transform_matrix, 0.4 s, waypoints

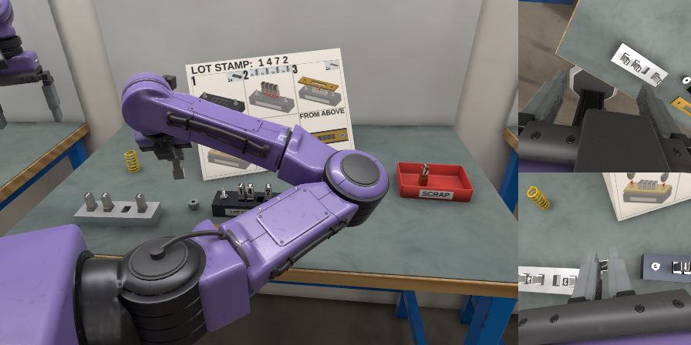R 484 -274 156, 64 -11 -76, -17 -99 0, 14. L 557 -6 249, 0 0 -100, 0 -100 0, 94. Camera -242 -290 519, 84 -19 -52, -25 -97 -5
right matrix: 0.752 -0.170 0.636 0.484 -0.131 -0.985 -0.108 -0.274 0.646 -0.002 -0.764 0.156; gripper: 0.014
left matrix: 1.000 -0.001 0.000 0.557 -0.001 -1.000 0.000 -0.006 0.000 0.000 -1.000 0.249; gripper: 0.094

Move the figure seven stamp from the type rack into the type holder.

right matrix: 0.593 -0.631 0.500 0.471 -0.480 -0.776 -0.408 -0.326 0.646 0.002 -0.764 0.157; gripper: 0.000
left matrix: 1.000 -0.001 0.000 0.557 -0.001 -1.000 -0.001 -0.006 0.000 0.001 -1.000 0.249
